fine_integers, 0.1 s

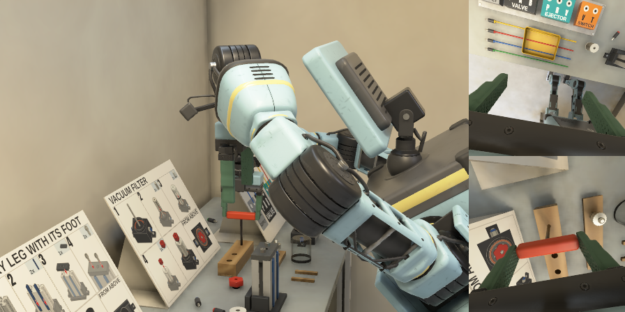R 586 -390 128, 5 -3 -100, -100 -3 -5, 84. L 411 264 385, 0 -1 -100, 0 -100 1, 110. Base. Camera 110 1341 679, 27 -94 -21, -96 -27 -2
58587,-39045,12847,-22449,21745,-888,8432,41065,26364,38539,31366,-1,8,11000,0,0,0

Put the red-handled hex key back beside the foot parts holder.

58588,-39048,12843,-22445,21739,-891,10632,41044,26348,38540,31365,-1,8,11000,-16,-12,0
